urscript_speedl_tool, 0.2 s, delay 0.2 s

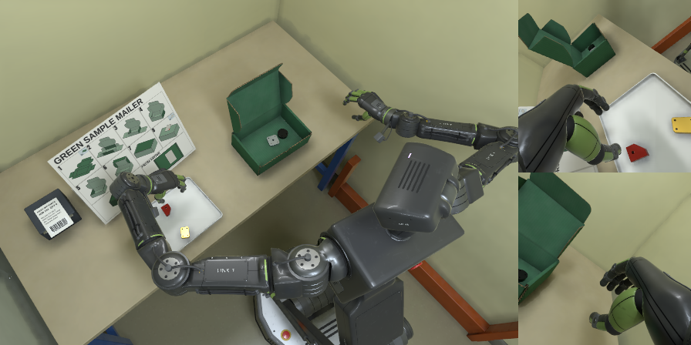R 425 1093 809, -34 85 39, -57 -52 64, 45, tips 15 17 125, 21 77 125, 4 77 125, -13 77 121, -27 80 110. L -189 1168 488, 3 100 3, -77 4 -63, 56, tips 15 -11 124, 24 -82 125, 7 -83 125, -10 -40 66, -21 -39 60. Base. Camera 1280, 8 89 44, 100 -8 0

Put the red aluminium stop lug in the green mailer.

speedl(in_tool([0.000, 0.000, 0.000, 0.00, 0.00, 0.00]), a=5) # right
rq_move(134) # right
set_thumb([0.000, 0.000, 0.000]) # right
set_index([0.000, 0.000, 0.000]) # right
set_middle([0.000, 0.000, 0.000]) # right
set_ring([0.000, 0.000, 0.000]) # right
set_little([0.000, 0.000, 0.000]) # right
speedl(in_tool([0.000, 0.027, 0.021, 0.00, 0.00, 0.00]), a=5) # left
rq_move(106) # left
set_thumb([0.000, 0.000, 0.000]) # left
set_index([0.000, 0.000, 0.000]) # left
set_middle([0.000, 0.000, 0.000]) # left
set_ring([0.000, 0.000, 0.000]) # left
set_little([0.000, 0.000, 0.000]) # left
set_base([0.000, 0.000, 0.00])
